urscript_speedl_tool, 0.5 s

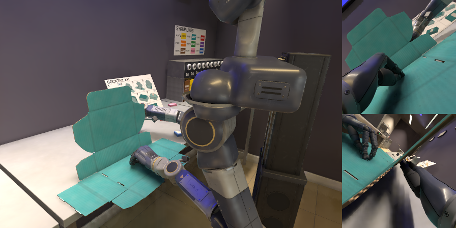R -212 471 930, -21 86 -47, -36 -51 -78, 29, tips 54 104 74, 27 143 97, 4 154 102, -18 145 97, -40 122 85. L -115 476 799, -51 70 51, 49 72 -49, 0, tips 12 -50 122, 22 -47 124, 3 -52 127, -13 -47 122, -28 -49 110. Base. Camera 1368, 1 31 95, 100 -4 0

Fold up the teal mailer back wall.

speedl(in_tool([0.057, -0.010, 0.025, 0.14, 0.03, -0.05]), a=5) # right
rq_move(175) # right
set_thumb([0.000, 0.000, 0.000]) # right
set_index([0.000, 0.000, 0.000]) # right
set_middle([0.000, 0.000, 0.000]) # right
set_ring([0.000, 0.000, 0.000]) # right
set_little([0.000, 0.000, 0.000]) # right
speedl(in_tool([0.000, 0.000, 0.000, 0.00, 0.00, 0.00]), a=5) # left
rq_move(255) # left
set_thumb([0.000, 0.000, 0.000]) # left
set_index([0.000, 0.000, 0.000]) # left
set_middle([0.000, 0.000, 0.000]) # left
set_ring([0.000, 0.000, 0.000]) # left
set_little([0.000, 0.000, 0.000]) # left
set_base([0.000, 0.000, 0.000])
